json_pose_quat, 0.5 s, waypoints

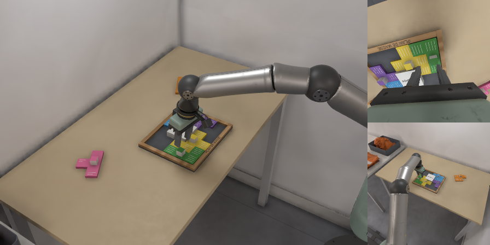R 692 275 68, 15 -2 -99, 14 99 0, 40. Base. Camera 126 1115 965, 43 -64 -63, -83 -55 -1
{"arm": {"position": [0.692, 0.275, 0.068], "rotation": [0.075, 0.071, 0.995, -0.004], "gripper": 0.040}, "base": [0.000, 0.000, 0.000]}

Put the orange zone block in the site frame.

{"arm": {"position": [0.712, 0.198, 0.082], "rotation": [-0.006, 0.335, 0.942, 0.007]}}
